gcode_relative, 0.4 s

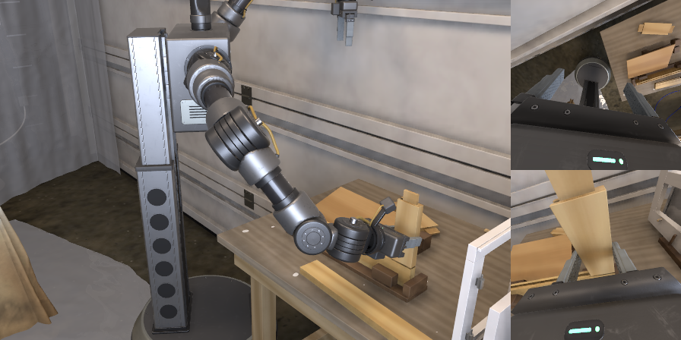R 512 -588 146, 78 54 -31, 57 -82 0, 56. L 505 66 493, 0 0 -100, 0 -100 0, 110. Camera 120 -1552 731, 5 92 -39, 100 -6 -2

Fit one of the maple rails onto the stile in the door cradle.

T1 G91 G1 X0.3 Y-0.8 Z-5.8 A0.0 B0.0 C0.0 S36.3
